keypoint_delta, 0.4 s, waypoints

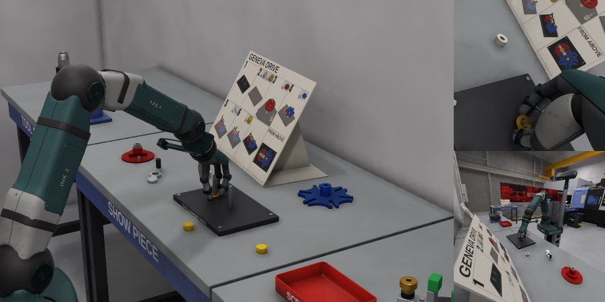R -42 733 1717, 0 100 -1, 58 1 81, 20, tips 15 29 124, 24 64 125, 7 64 125. Base. Camera 762, 0 34 94, 100 1 0

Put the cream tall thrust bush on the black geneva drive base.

R468454649500502481508500525t500490500i500510500m500510500
